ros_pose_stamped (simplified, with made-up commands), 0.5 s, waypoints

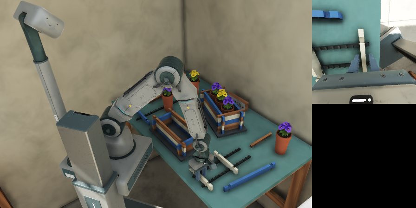R 116 -391 820, 0 1 -100, -82 57 1, 26. Base. Camera -766 -626 1913, 73 36 -59, 38 -92 -9
pose: {position: {x: 0.1162, y: -0.3908, z: 0.8202}, orientation: {x: -0.463, y: 0.887, z: 0.003, w: 0.001}}
gripper: {position: 0.0261}
base: {forward: 0.0000, left: 0.0000, turn_left: 0.000}

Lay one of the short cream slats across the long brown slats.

pose: {position: {x: 0.1164, y: -0.3904, z: 0.8156}, orientation: {x: -0.462, y: 0.887, z: 0.003, w: 0.001}}
gripper: {position: 0.0061}
